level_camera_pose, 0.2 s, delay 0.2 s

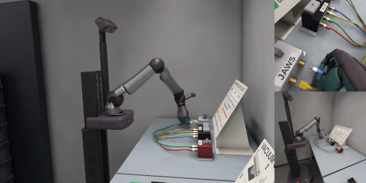R 346 481 1746, 36 91 20, -26 30 -92, 2, tips 18 33 107, 19 56 108, 7 45 63, -11 43 56, -22 42 50. Base. Camera 510, -1 13 99, 100 5 0
R586620687536591520474530408002t500500500i500500500m500500500r500500500l500500500 B500500500

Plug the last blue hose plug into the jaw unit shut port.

R587621686536591520474530408000t500508495i502490495m500500499
